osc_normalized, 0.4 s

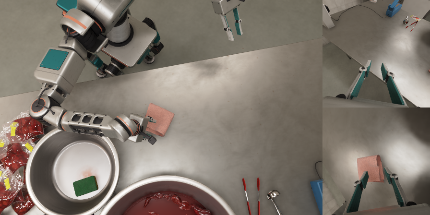R 599 -448 93, 18 31 -93, 24 -93 -26, 56. L 685 92 192, 63 -22 -74, -33 -94 0, 36. Camera 748 -588 1219, -14 21 -97, 83 55 0

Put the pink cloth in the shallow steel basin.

[-0.006, 0.013, 0.007, -0.024, -0.005, -0.015, 0.22, 0.000, 0.001, 0.000, 0.000, 0.000, 0.000, 0.50]
